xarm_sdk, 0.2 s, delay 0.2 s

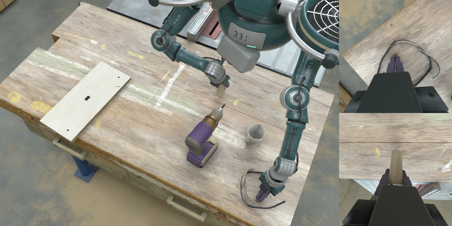R 47 -70 98, -50 6 -86, -10 -99 -1, 31. L 422 252 17, 16 -9 -98, -47 -88 1, 3. Camera 994 187 1300, -49 -27 -83, -47 88 -1
right.set_servo_cartesian([47.2, -69.7, 97.9, -179.7, 30.2, -5.8])
right.set_gripper_position(333)
left.set_servo_cartesian([421.7, 252.1, 17.5, 179.6, -10.8, -28.0])
left.set_gripper_position(35)

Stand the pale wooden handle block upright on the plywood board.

right.set_servo_cartesian([48.2, -69.1, 144.5, -179.7, 30.2, -5.8])
right.set_gripper_position(1)
left.set_servo_cartesian([422.0, 252.0, 67.7, 179.5, -10.6, -28.1])
left.set_gripper_position(4)
